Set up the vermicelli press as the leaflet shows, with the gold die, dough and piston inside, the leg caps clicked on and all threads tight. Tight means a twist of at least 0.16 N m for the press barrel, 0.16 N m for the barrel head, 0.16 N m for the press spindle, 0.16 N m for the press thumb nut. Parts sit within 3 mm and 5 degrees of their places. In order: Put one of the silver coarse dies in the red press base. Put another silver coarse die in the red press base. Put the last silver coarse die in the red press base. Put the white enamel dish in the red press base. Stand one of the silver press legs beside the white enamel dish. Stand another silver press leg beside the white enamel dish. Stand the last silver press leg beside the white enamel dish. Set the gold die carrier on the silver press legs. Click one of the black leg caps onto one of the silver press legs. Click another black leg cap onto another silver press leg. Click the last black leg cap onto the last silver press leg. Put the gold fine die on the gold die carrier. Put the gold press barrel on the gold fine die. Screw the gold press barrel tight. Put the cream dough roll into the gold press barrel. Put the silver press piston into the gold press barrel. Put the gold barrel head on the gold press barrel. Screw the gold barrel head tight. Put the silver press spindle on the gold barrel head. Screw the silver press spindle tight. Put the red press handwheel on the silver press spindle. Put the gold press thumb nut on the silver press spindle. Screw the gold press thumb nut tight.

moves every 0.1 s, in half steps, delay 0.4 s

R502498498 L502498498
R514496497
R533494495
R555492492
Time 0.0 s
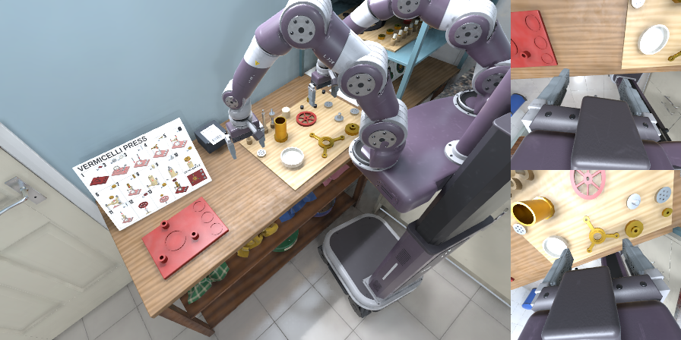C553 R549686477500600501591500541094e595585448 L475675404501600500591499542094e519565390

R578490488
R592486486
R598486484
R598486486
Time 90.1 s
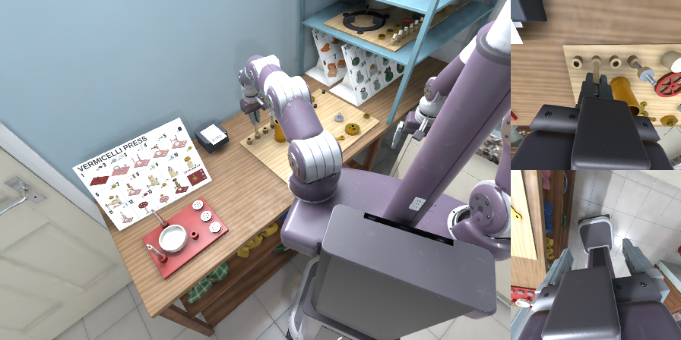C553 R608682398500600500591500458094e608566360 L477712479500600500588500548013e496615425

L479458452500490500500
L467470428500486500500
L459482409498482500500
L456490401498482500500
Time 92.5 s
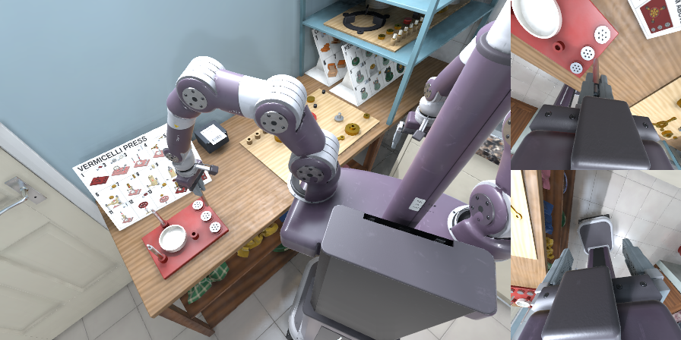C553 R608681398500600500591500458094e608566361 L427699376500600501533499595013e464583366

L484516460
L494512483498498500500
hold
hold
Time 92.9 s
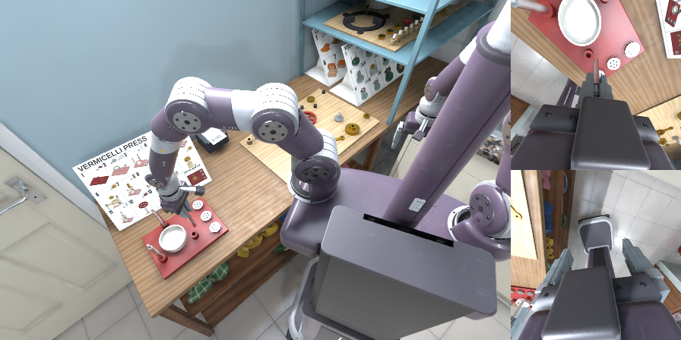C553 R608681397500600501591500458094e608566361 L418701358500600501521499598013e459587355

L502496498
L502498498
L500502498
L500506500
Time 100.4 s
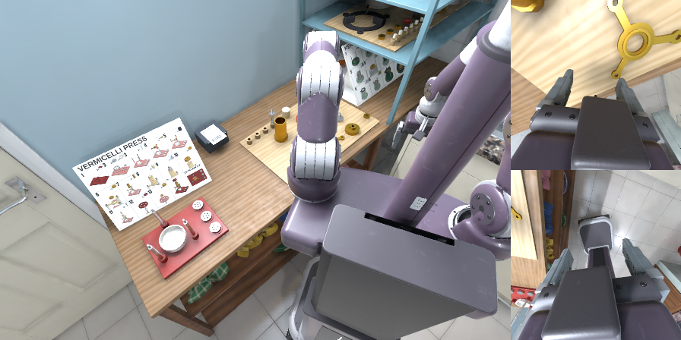C553 R609681398500600501591500458094e607566360 L544723451499600499599501486084e537604421

L508510505502502498500
hold
hold
hold
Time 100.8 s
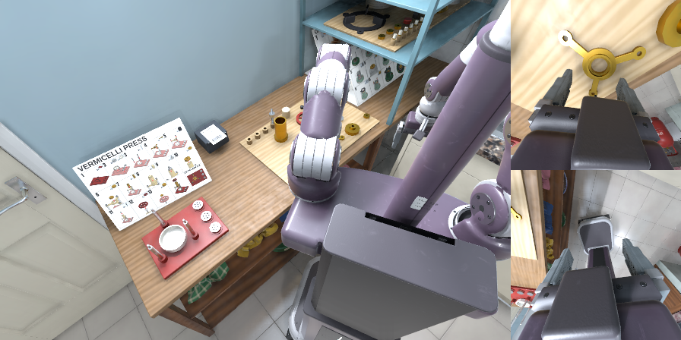C553 R609682398500600500591500458094e607566360 L554729459499600499597500475084e543614423

hold
hold
L500498500
hold
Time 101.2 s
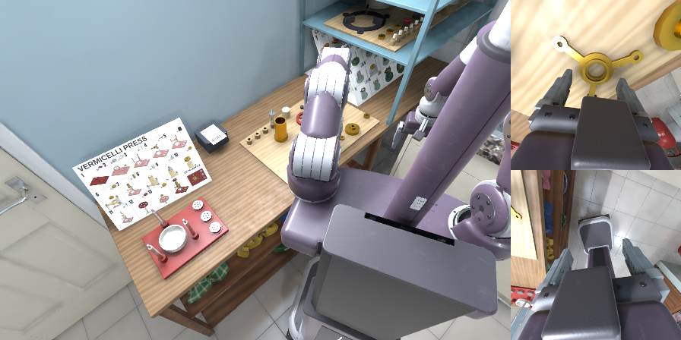C553 R609681398500600500591500458094e607566360 L554730459500600499597500475084e543614423

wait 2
L500516496502498500500
L500532496
L500534498
L500526500
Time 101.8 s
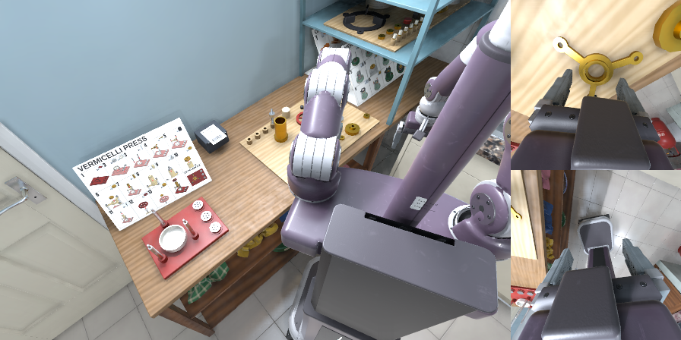C553 R609681398500600500591500458094e607566360 L554730460500600499597500475084e543614423

L498514498
hold
hold
L500500496500500500473
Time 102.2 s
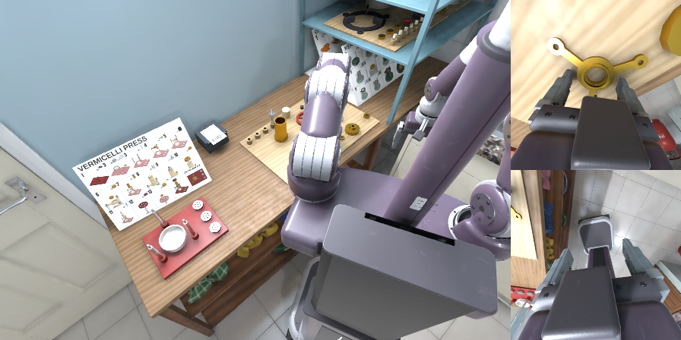C553 R609681398500600500591500458094e607566360 L554736460500600500597500475084e543621424

hold
hold
hold
hold
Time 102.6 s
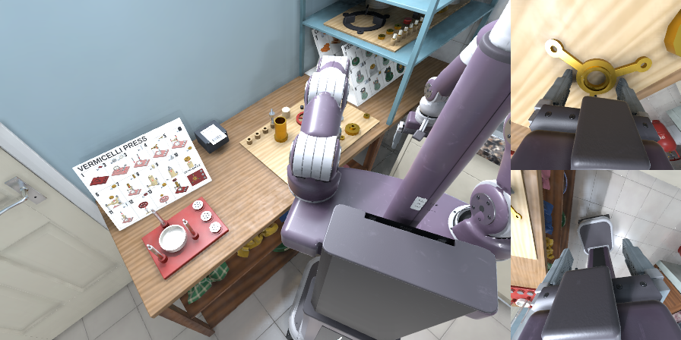C553 R609681398500600500591500458094e607566360 L554737460500600500597500476069e543621424

hold
L495484493500496500500
L485466486500492500500
L463450472500484500500
L439448453500476500500
L424456442500470500500
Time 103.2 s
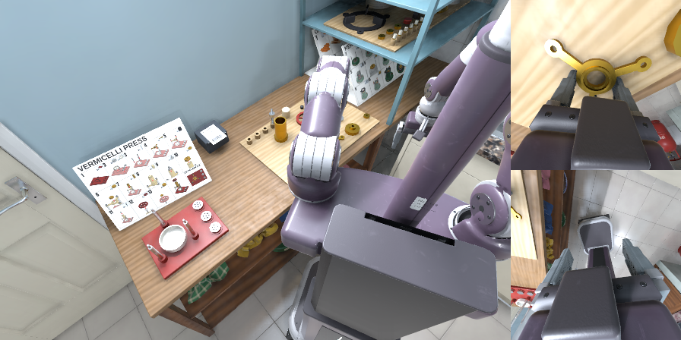C553 R609682398500600500591500458094e607566360 L554737459500600500597500476069e543620424

L416466437500468500500
L414470437498468502500
L414472437498468502500
L414472435498468502500
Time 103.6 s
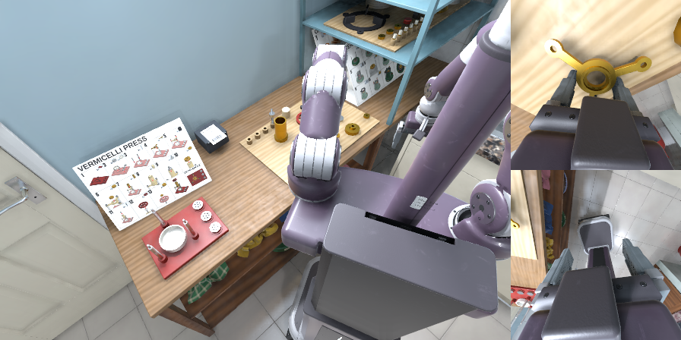C553 R609681398500600500591500458094e607566360 L544728452501600501599500490069e535606421

L414472435500468502500
L414472435500468500500
L414472435500468500500
L412472435498468502500
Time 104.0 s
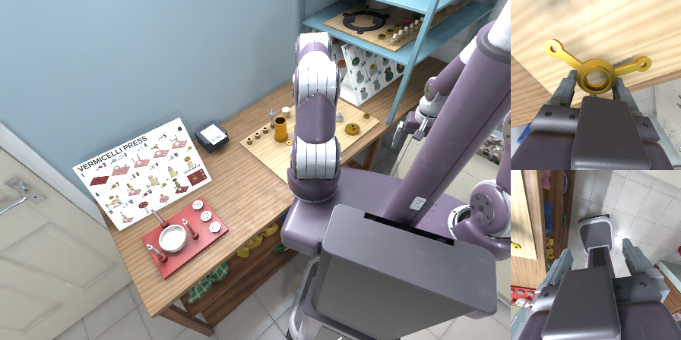C553 R608681398500600500591500458094e608566360 L525722439500600500599499514069e522597417

L414474435498468502500
L414472435500468500500e433478447
Re500504498 L414472435500468500500e438478435
L412470435500468502500e436480437
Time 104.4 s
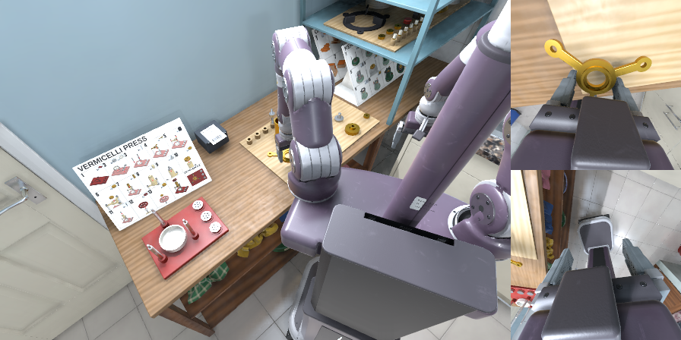C553 R608681398500600500591500458094e608566360 L507717425500600501593499537069e507590410

L413472433500468502500e438478443
L412472435498468502500e444482440
L412472435498468500500e450484436
L412472435500468502500
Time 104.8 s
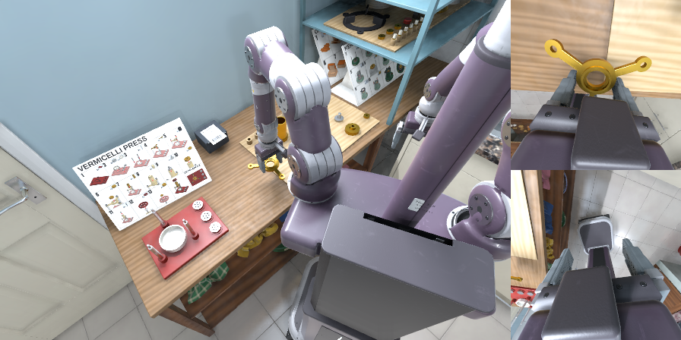C553 R608681398500600500591500458094e608566360 L485711410500600501579499561069e493585398

L413472433500468502500
L413470433498468502500
L412472435498468502500
L412474435498468502500
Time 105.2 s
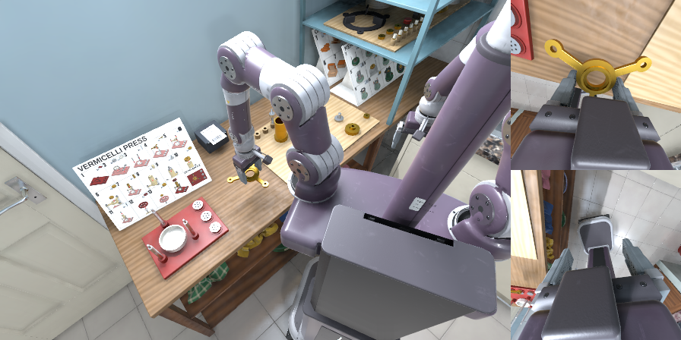C553 R608681398500600500591500458094e608566361 L467706397501600501562499578069e481581384

L413474433498468502500
L412476435500468502500
L412480435500468502500
L411482432498468502500
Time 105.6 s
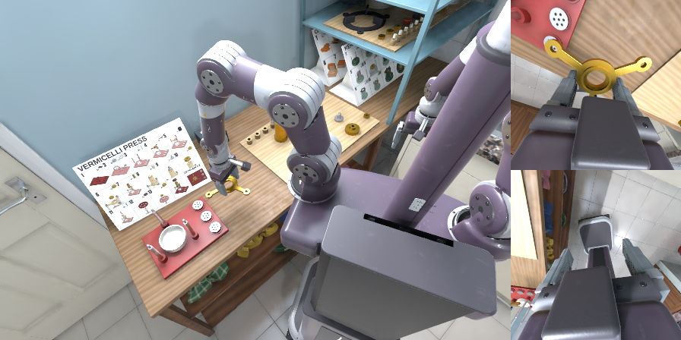C553 R608681398500600500591500458094e608566361 L450701384501600500544499590069e473579372

L411486432498468502500
L410488434498468502500
L410488434500468502500
L414492435500468504500
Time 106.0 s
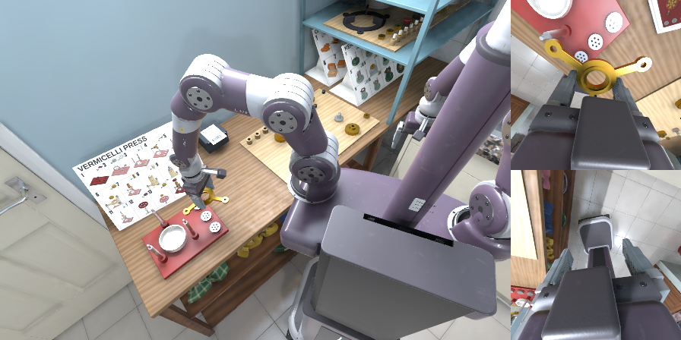C553 R608681398500600500591500458094e608566361 L431697371501600501521499598069e466581362

L420500437498470504500
L442508456498480502500
L464512474500490502500
L485506488
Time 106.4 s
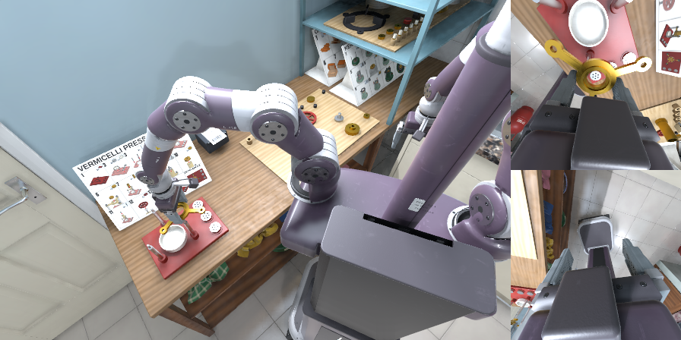C553 R608681398500600500591500458094e608566361 L412696357501600501497499600069e457588354

L496498496
hold
hold
hold
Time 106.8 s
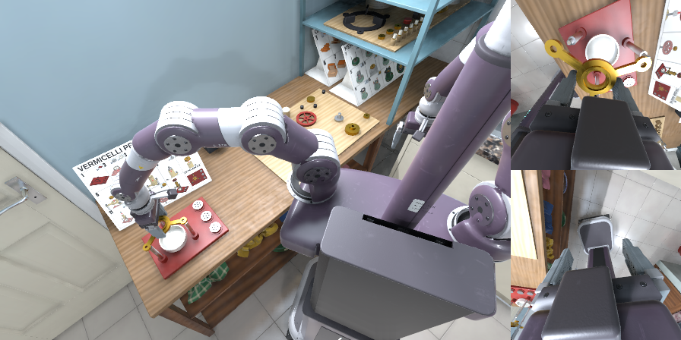C553 R608681397500600501591500458094e608566360 L400699349501600500484500599069e452595350

hold
L502496500
L504496500
hold
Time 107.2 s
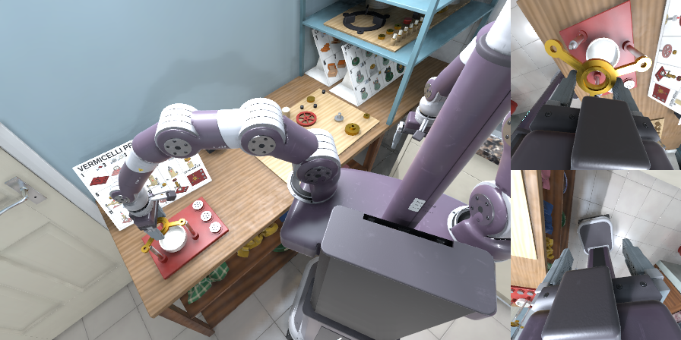C553 R608681398500600501591500458094e608566361 L400698349500600500484500599069e452595350

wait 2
L502496502
L501496506
L499498510
L499498510502502500500
L501498510
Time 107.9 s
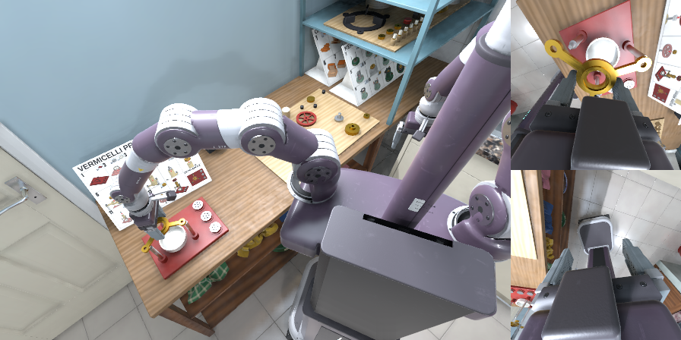C553 R608681398500600501591500458094e608566361 L400698349500600500484500599069e453595350

L501498510
L501500508
L499502508500502498500
L499502508
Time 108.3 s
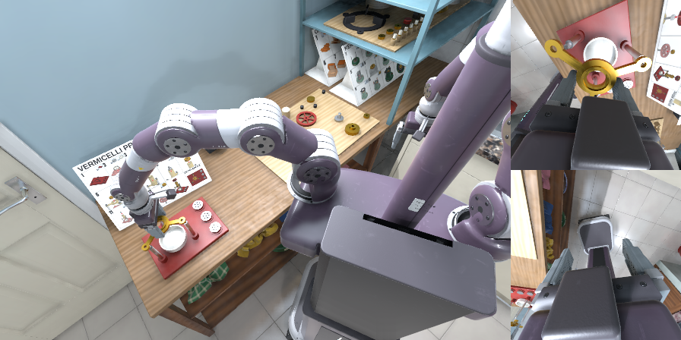C553 R608681398500600501591500458094e608566361 L400699351501600501485499599069e452596351

L502504504
L502506500
L504506500
L504506500
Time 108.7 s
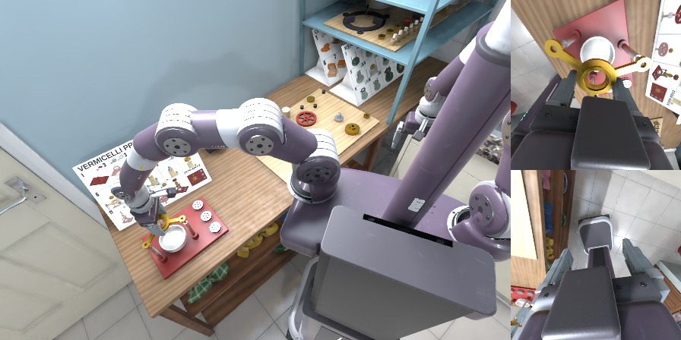C553 R608681398500600501591500458094e608566360 L399700353502600501486499599069e451597352

L502506500
L502506498
L502506498
L502506500
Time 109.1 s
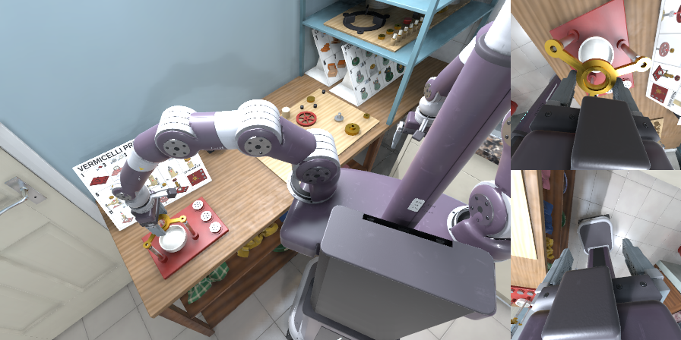C553 R608681398500600501591500458094e608566361 L400702353502600501486499599069e451599353

L502506500
L502506500
L502506498
hold
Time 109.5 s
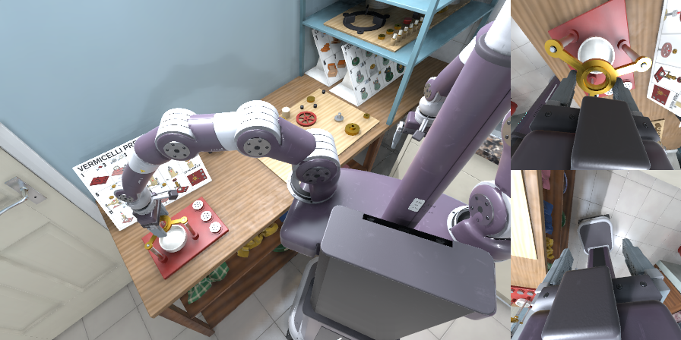C553 R608681398500600501591500458094e608566360 L399704353502600501486499599069e450600353

L504502500
hold
hold
L502496500
